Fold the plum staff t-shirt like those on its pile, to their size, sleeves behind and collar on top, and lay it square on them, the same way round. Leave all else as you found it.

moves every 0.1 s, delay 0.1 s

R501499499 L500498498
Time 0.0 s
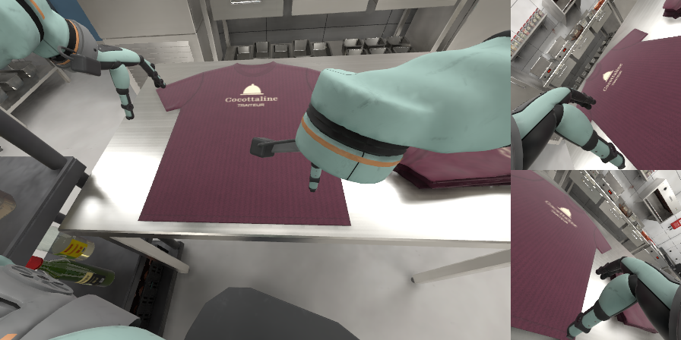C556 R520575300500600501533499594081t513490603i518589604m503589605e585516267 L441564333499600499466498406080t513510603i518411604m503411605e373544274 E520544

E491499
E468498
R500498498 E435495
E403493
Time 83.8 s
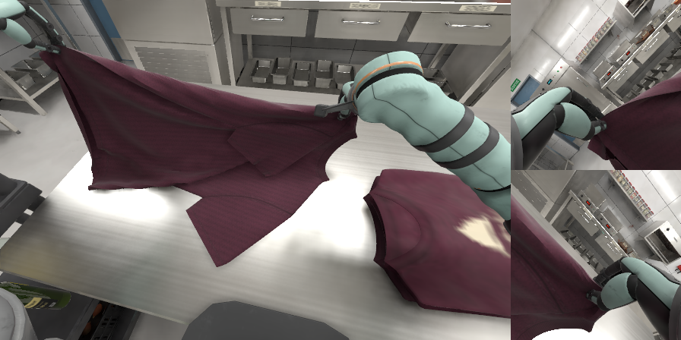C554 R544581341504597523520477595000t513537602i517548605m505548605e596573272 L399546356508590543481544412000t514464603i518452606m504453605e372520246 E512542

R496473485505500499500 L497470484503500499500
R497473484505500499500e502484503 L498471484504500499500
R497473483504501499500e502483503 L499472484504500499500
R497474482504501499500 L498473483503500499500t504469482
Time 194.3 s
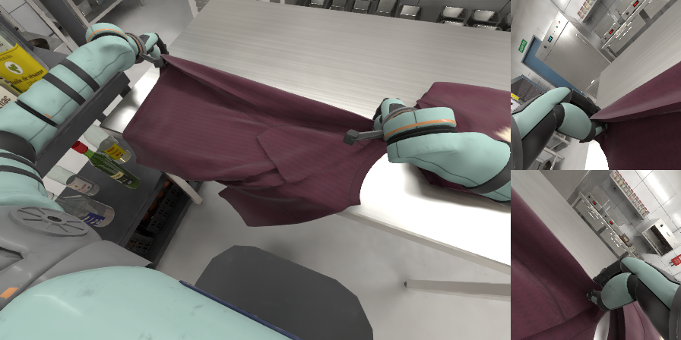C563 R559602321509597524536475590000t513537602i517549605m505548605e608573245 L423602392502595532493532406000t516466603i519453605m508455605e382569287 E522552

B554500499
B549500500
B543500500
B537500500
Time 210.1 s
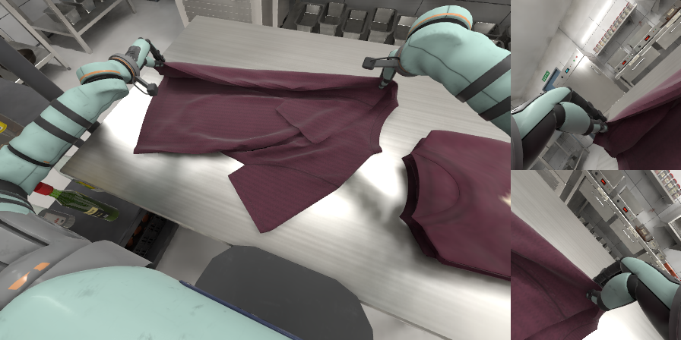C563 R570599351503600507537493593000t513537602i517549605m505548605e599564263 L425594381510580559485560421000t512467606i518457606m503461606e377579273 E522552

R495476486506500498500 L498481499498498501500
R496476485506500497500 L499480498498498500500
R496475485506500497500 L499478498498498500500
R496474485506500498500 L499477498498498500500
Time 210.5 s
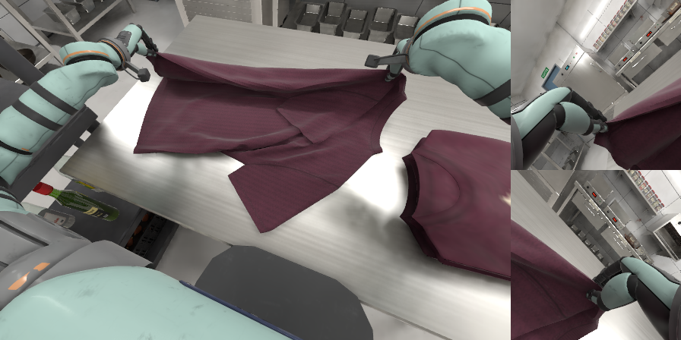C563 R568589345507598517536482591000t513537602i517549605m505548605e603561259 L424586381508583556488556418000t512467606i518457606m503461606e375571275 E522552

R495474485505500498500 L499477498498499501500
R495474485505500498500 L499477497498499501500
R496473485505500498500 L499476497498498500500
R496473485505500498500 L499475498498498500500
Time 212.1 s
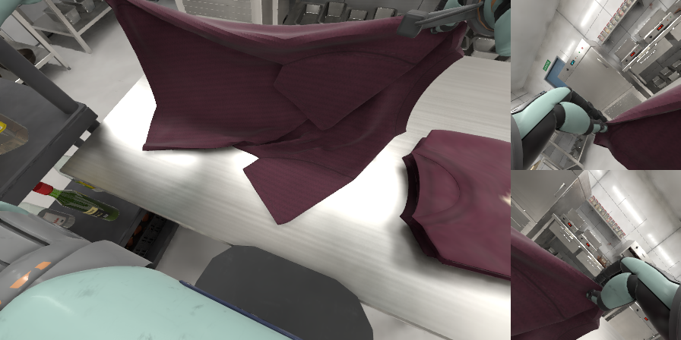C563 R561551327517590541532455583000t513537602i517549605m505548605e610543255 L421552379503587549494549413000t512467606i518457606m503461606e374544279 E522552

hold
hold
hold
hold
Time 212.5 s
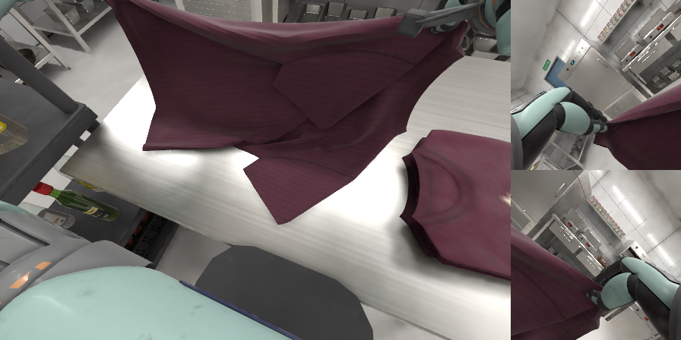C563 R561551326516590541533456584000t513537602i517549605m505548605e610543255 L421552379503587549494549413000t512467606i518457606m503461606e374544279 E522552

hold
B497500500
B490500500
R500497497501500500500 B482500500
B473500500
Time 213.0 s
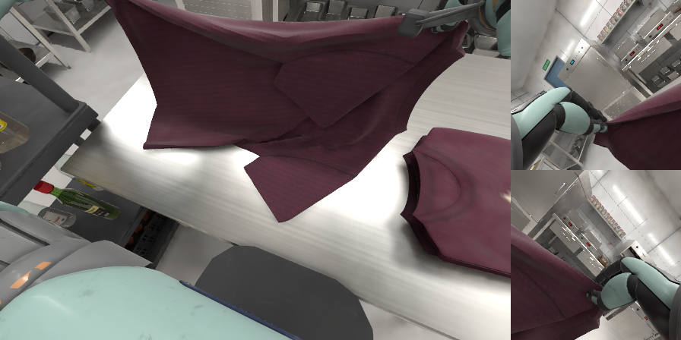C564 R561551326516590541533456584000t513537602i517549605m505548605e609543254 L421552379502587548494548413000t512467606i518457606m503461606e374544279 E522552

B464500500
B456500501
B450499501
B444499500
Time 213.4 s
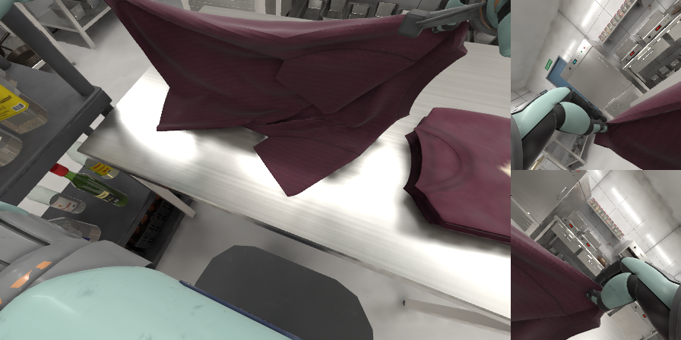C564 R561551326516589542532455583000t513537602i517549605m505548605e611543257 L421552379503587549494549413000t512467606i518457606m503461606e375544281 E522552

B440500500
B436500501
B433500501
B431500500
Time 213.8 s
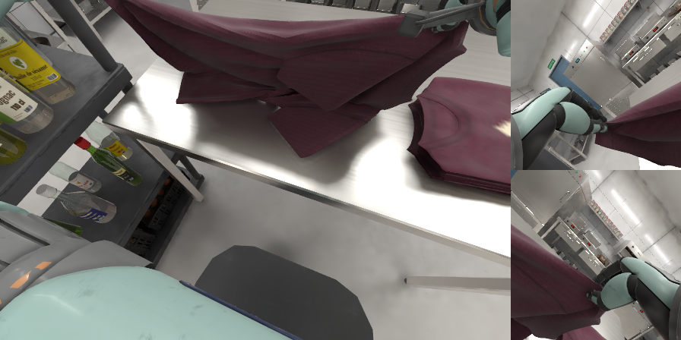C564 R561551326516589542533455583000t513537602i517549605m505548605e611543258 L421552379503587549494549413000t512467606i518457606m503461606e375544282 E522552

B432500500
B433499501
B435499501
B439500501
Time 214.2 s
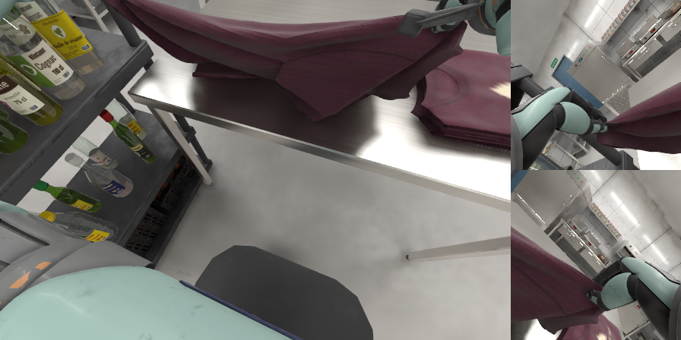C563 R561551327517589542532455583000t513537602i517549605m505548605e611543259 L421552379503587549494549413000t512467606i518457606m503461606e376544283 E522552

B443500500
B448500500
B455500501
B462500501
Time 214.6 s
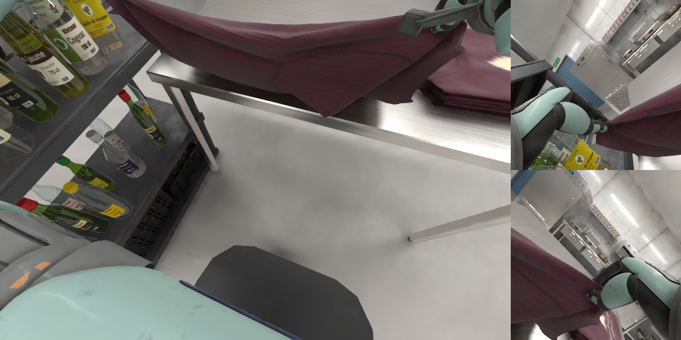C563 R561551327517589542532455583000t513537602i517549605m505548605e611543258 L421552380503587549494549413000t512467606i518457606m503461606e375544283 E522552

B470499500
B479499500
B488500500
hold
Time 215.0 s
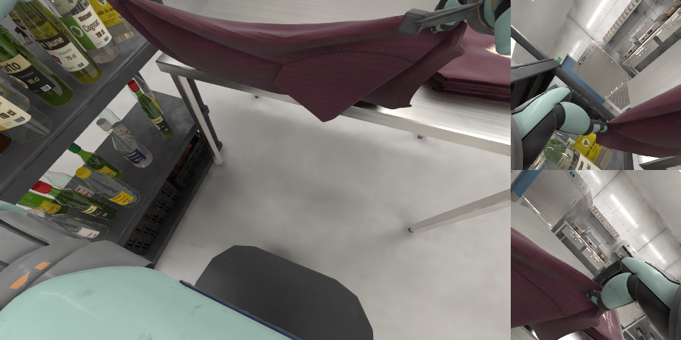C563 R561551327516589542533455583000t513537602i517549605m505548605e610544256 L422552380503587549494549413000t512467606i518457606m503461606e375543281 E522552

hold
hold
hold
hold
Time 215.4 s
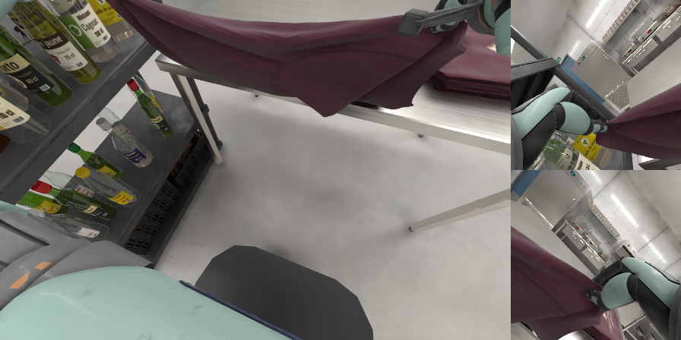C564 R561551327516590541533455583000t513537602i517549605m505548605e610543254 L421552379503587548494549413000t512467606i518457606m503461606e374543279 E522552

hold
hold
hold
hold
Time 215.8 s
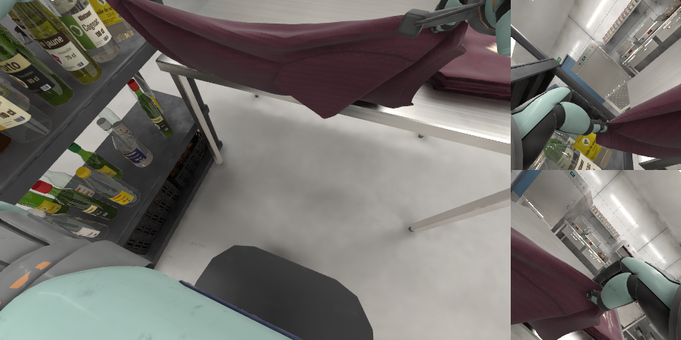C563 R561551327516589542533455583000t513537602i517549605m505548605e610543255 L421552379503587549494549413000t512467606i518457606m503461606e374544279 E522552

hold
hold
hold
hold
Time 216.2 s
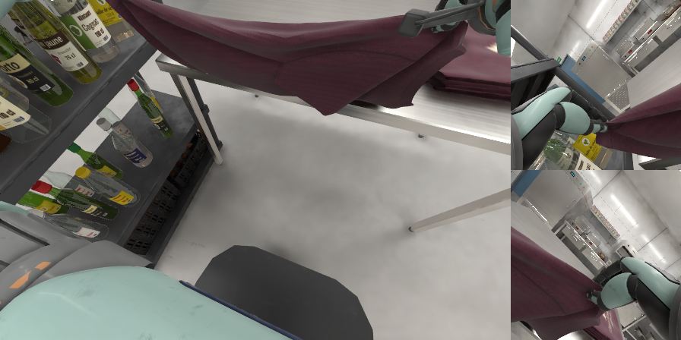C563 R561551327516589542533455583000t513537602i517549605m505548605e610543255 L421552379503587549494549413000t512467606i518457606m503461606e374544279 E522552

hold
hold
hold
hold
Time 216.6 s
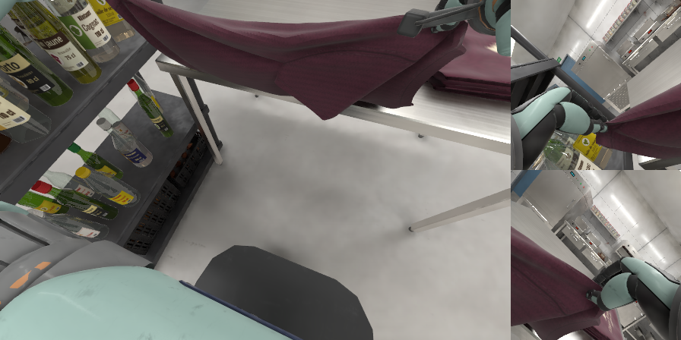C563 R561551327516589542533455583000t513537602i517549605m505548605e610543255 L421552379503587549494549413000t512467606i518457606m503461606e374544279 E522552

hold
hold
hold
hold
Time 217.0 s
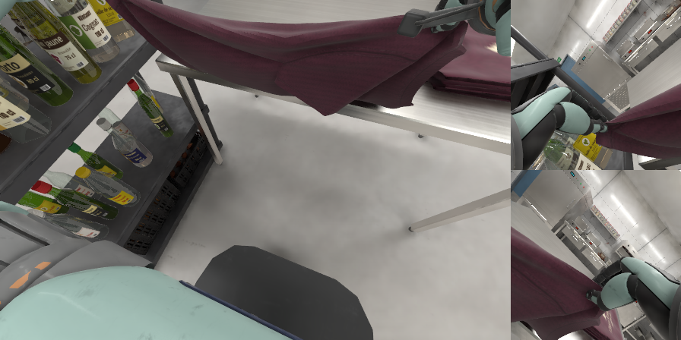C563 R561551327516589542533455583000t513537602i517549605m505548605e610543255 L421552379503587549494549413000t512467606i518457606m503461606e374544279 E522552

hold
hold
hold
hold
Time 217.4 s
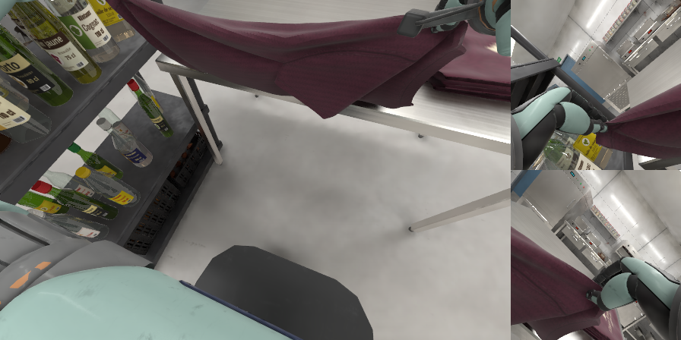C563 R561551327516589542533455583000t513537602i517549605m505548605e610543255 L421552379503587549494549413000t512467606i518457606m503461606e374544279 E522552

hold
hold
hold
hold
R498501492 L498501493
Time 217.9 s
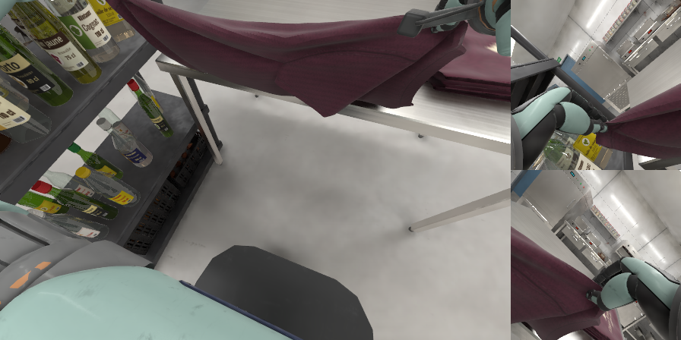C563 R561551327516589542533455583000t513537602i517549605m505548605e610543255 L421552379503587549494549413000t512467606i518457606m503461606e374544279 E522552

R496503485 L495504488500499500500
R494505482499500500500 L493505486
R493507482 L493506486500499500500
R493508482499501501500 L493508486
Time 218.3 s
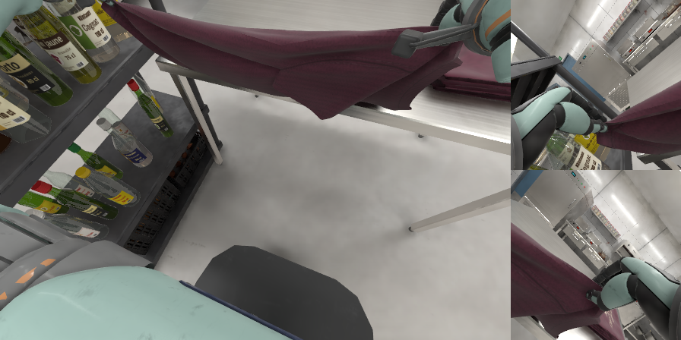C563 R559553321516590541532456584000t513537602i517549605m505548605e610543254 L419554375502587549495549413000t512467606i518457606m503461606e373549277 E522552

R494509483498501501500 L494509487500499500500
R495511485 L495511489
R496512488498500501500 L496513491
R498515493498500501500 L498515495
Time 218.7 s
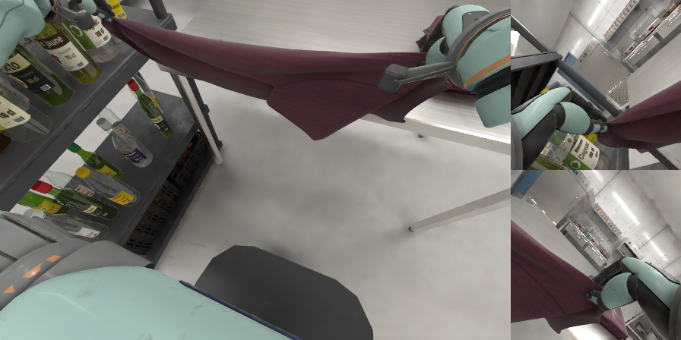C563 R556558314516591539533458584000t513537602i517549605m505548605e611542254 L416560370502587549496549413000t512467606i518457606m503461606e371557272 E522552

R500517496498500501500 L499518498499500500500
R500520497498500501500 L498522499498499500500
R500523498498500501500 L499524499497500500500
R500525499497500501500 L500525499497500500500
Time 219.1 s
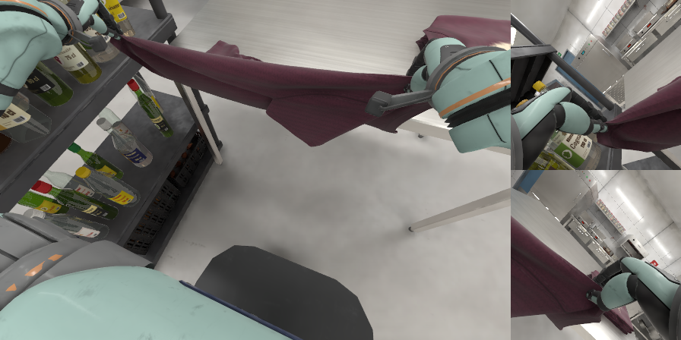C563 R555566313515592537534460585000t513537602i517549605m505548605e611547253 L415568370502588548496548412000t512467606i518457606m503461606e371562270 E522552

R500526499497500501500 L499525499497500501500
R500525498498500501500 L500523499497500500500
R500524498498500501500 L500522500497500500500
R501523500497500501500 L502520502497500500500
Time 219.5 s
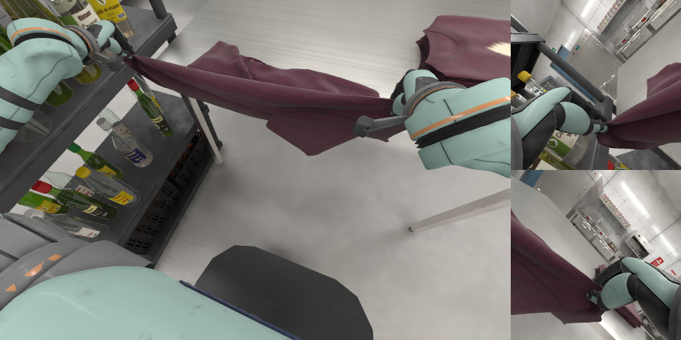C563 R555579313513594533535465587000t513537602i517549605m505548605e611555253 L415581370501590543496543410000t512467606i518457606m503461606e371566269 E522552

R502521502497500501500 L504519505497501500500
R503519503498500501500 L504517508497501500500
R504518505498500501500 L505515510497501500500
R504516506497500501500 L506513512497501501500
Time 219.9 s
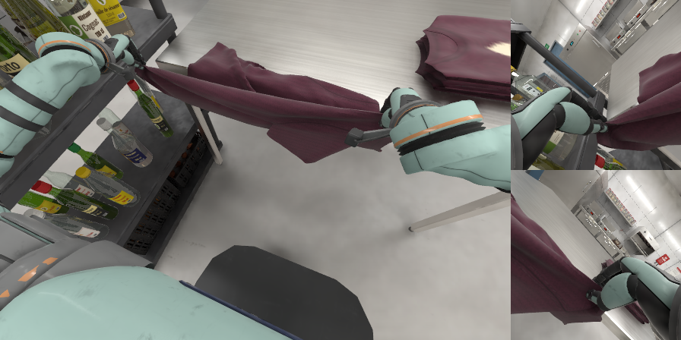C563 R556590315512595529535469588000t513537602i517549605m505548605e611561251 L416591373502592538495538408000t512467606i518457606m503461606e373569271 E522552

R503515506498500501500 L506512513498501501500
R503514506498500501500 L505511513498501500500
R503512506498500501500 L505510512498501500500
R503510506498500501500 L506508511498501500500
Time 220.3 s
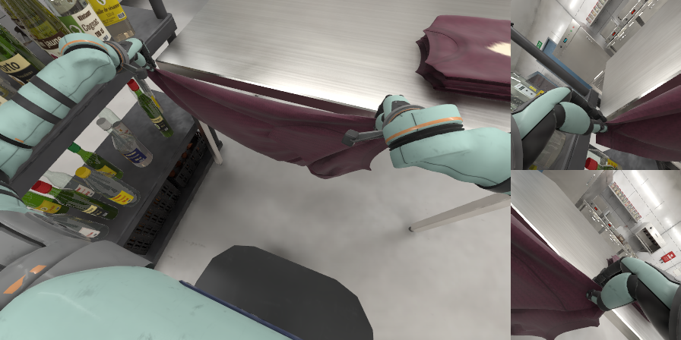C563 R557597318511596525536473590000t513537602i517549605m505548605e610565251 L419597379502594534493534406000t512467606i518457606m503461606e376570277 E522552

R503508505499500501500 L506506509
R502504502 L504502504
L502498500500500500500
hold
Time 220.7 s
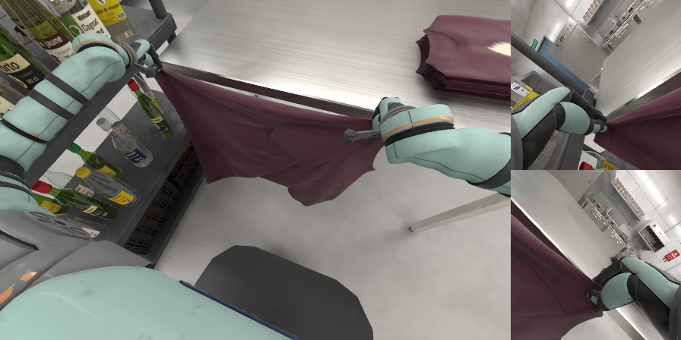C563 R558601320510597523536475590000t513537602i517549605m505548605e610566250 L421600383502594533493533406000t512467606i518457606m503461606e379572281 E522552

hold
hold
hold
L500498499
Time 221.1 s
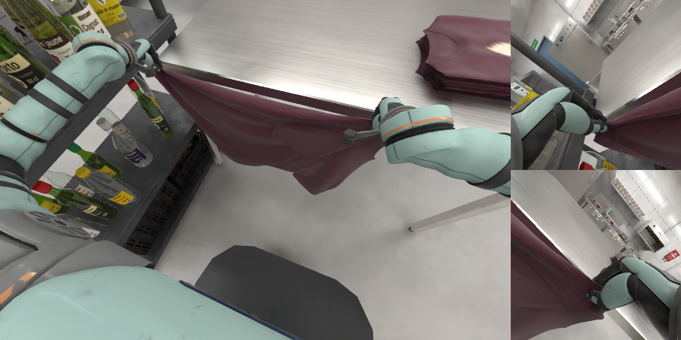C563 R558600320510597523536475590000t513537602i517549605m505548605e610566250 L421600383502594533493533406000t512467606i518457606m503461606e379572282 E522552

R500498498
hold
hold
hold
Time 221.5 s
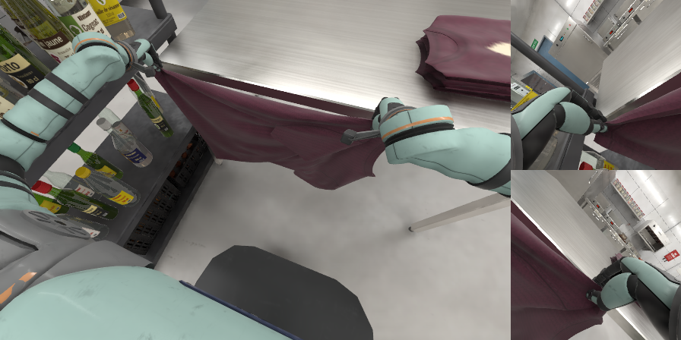C563 R558600320510597523536475590000t513537602i517549605m505548605e610567250 L421600383502594533493533406000t512467606i518457606m503461606e379572282 E522552

hold
hold
hold
hold
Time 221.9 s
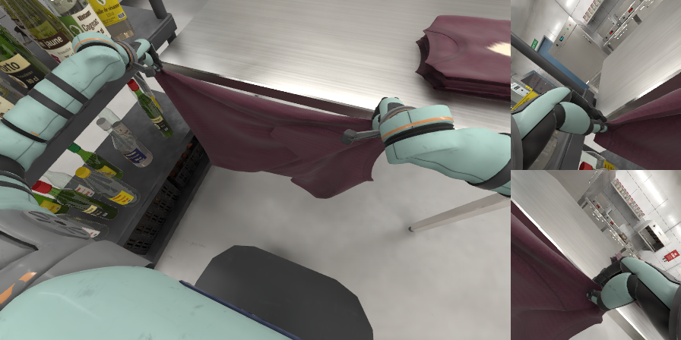C563 R558600320510597523536475590000t513537602i517549605m505548605e610567250 L421600383502594533493533406000t512467606i518457606m503461606e379572282 E522552

hold
hold
hold
hold
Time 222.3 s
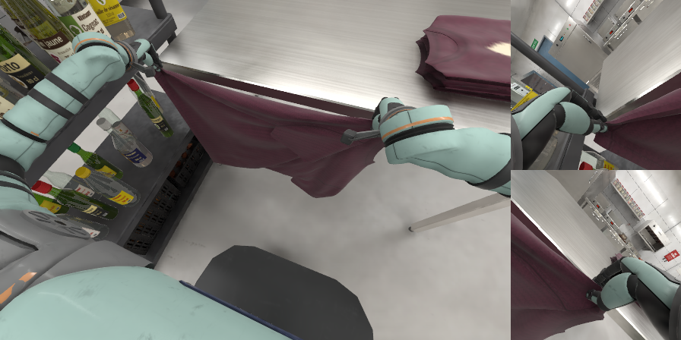C563 R558600320510597523536475590000t513537602i517549605m505548605e610567250 L421600383502594533493533406000t512467606i518457606m503461606e379572282 E522552

hold
hold
hold
hold
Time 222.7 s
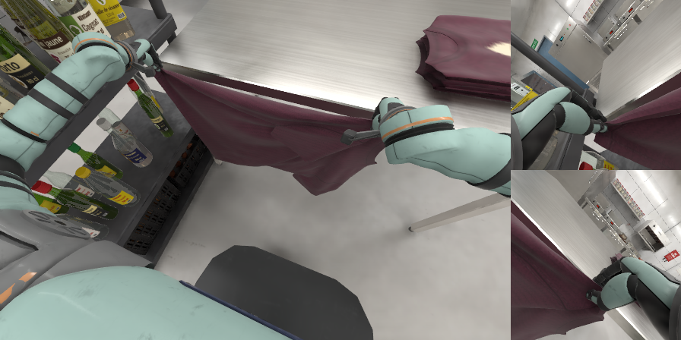C563 R558600320510597523536475590000t513537602i517549605m505548605e610567250 L421600383502594533493533406000t512467606i518457606m503461606e379572282 E522552

hold
hold
hold
hold
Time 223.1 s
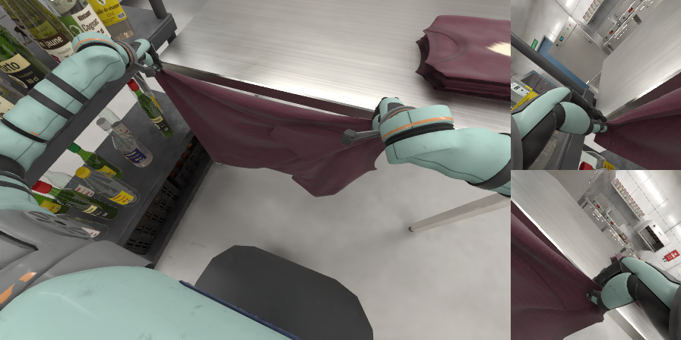C563 R558600320510597523536475590000t513537602i517549605m505548605e610567250 L421600383502594533493533406000t512467606i518457606m503461606e379572282 E522552

hold
hold
hold
hold
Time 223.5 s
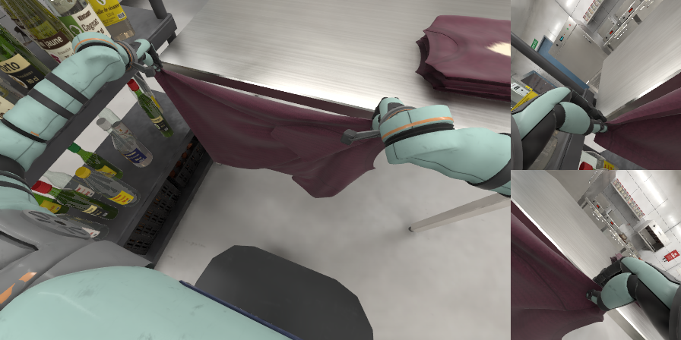C563 R558600320510597523536475590000t513537602i517549605m505548605e610567250 L421600383502594533493533406000t512467606i518457606m503461606e379572282 E522552

hold
hold
hold
hold
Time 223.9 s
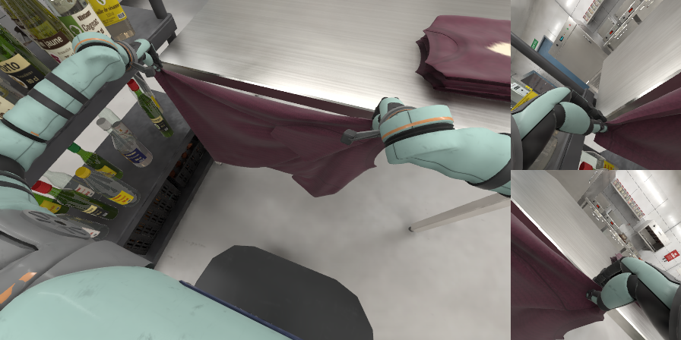C563 R558600320510597523536475590000t513537602i517549605m505548605e610567250 L421600383502594533493533406000t512467606i518457606m503461606e379572282 E522552

hold
hold
hold
hold
hold
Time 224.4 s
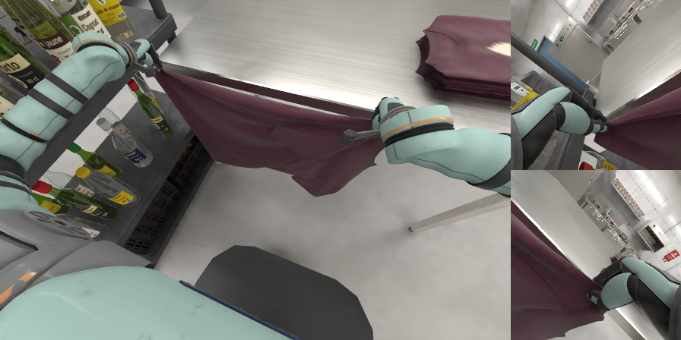C563 R558600320510597523536475590000t513537602i517549605m505548605e610567250 L421600383502594533493533406000t512467606i518457606m503461606e379572282 E522552

hold
hold
hold
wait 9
R500499496 L502499504
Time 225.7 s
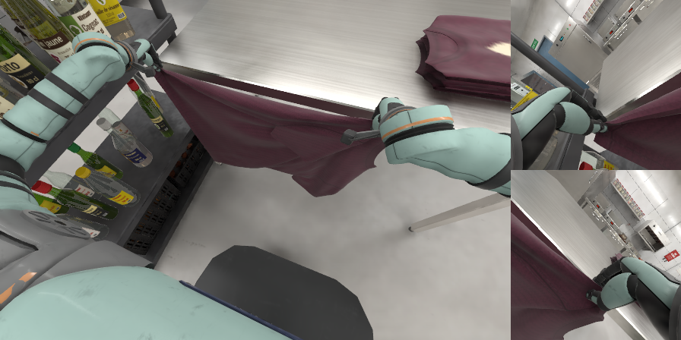C563 R558600320510597523536475590000t513537602i517549605m505548605e610567250 L421600383502594533493533406000t512467606i518457606m503461606e379572282 E522552

R499500494 L504499509
R498500493 L506500513
R497500492500500501500 L507500515
R497501491 L507500516
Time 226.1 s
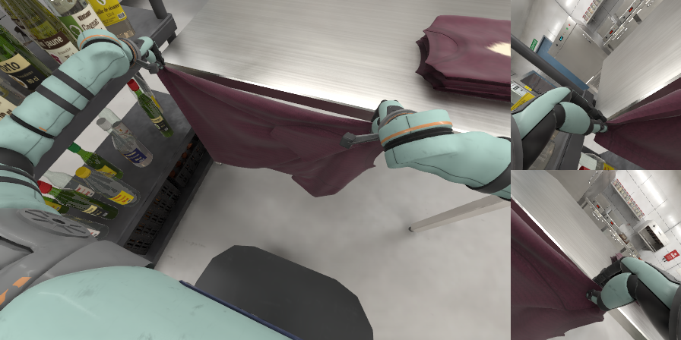C563 R557601318510597524536474590000t513537602i517549605m505548605e610567250 L422601387502595533493533406000t512467606i518457606m503461606e382573285 E522552

R498501491 L507500515
R498500492 L506500513
R499500494 L504500510
R499499496 L502499505
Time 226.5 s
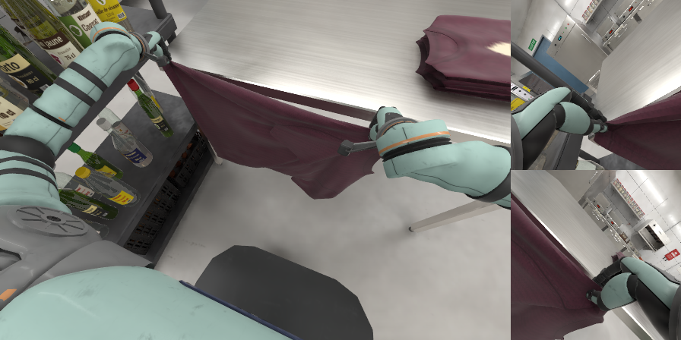C563 R556602315509597524536475590000t513537602i517549605m505548605e610568249 L425602394502595532493533406000t512467606i518457606m503461606e387575291 E522552

L501498500
hold
L500497498500501500500
hold
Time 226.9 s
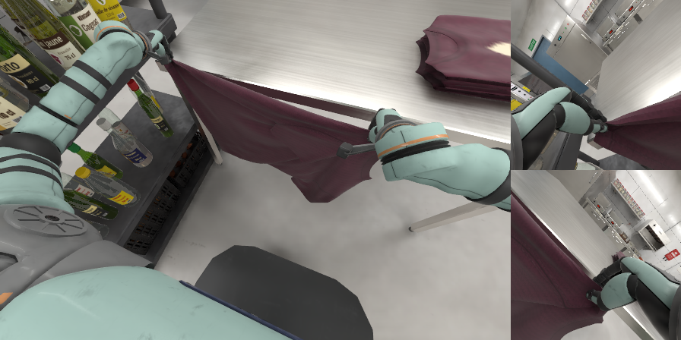C563 R555602315509597523536475590000t513537602i517549605m505548605e610569249 L425602396502594533493533406000t512467606i518457606m503461606e388575293 E522552

hold
hold
B501500500
B506500500
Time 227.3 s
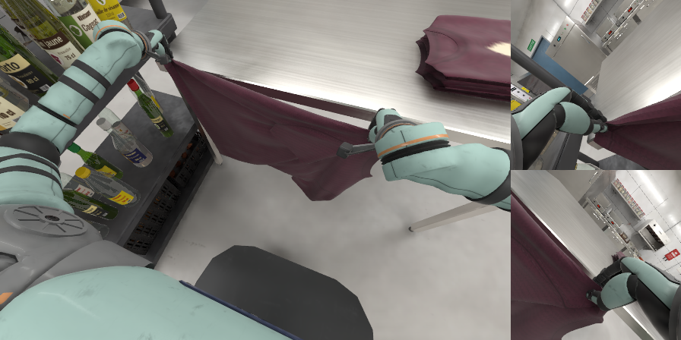C563 R555602315509597523536475590000t513537602i517549605m505548605e610569249 L425602396503595532492533406000t512467606i518457606m503461606e388575293 E522552

R501499499 B514500500
B522500500
B529500500
B536500499
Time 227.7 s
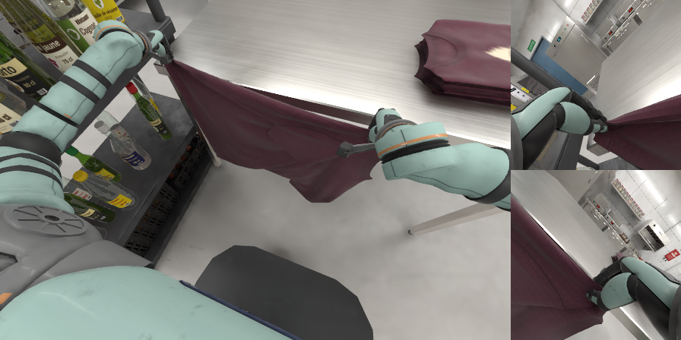C563 R556602315509597524536475590000t513537602i517549605m505548605e610569250 L426602396503594533492533406000t512467606i518457606m503461606e389575294 E522552

B542500499
B548500500
B552500500
B557500499
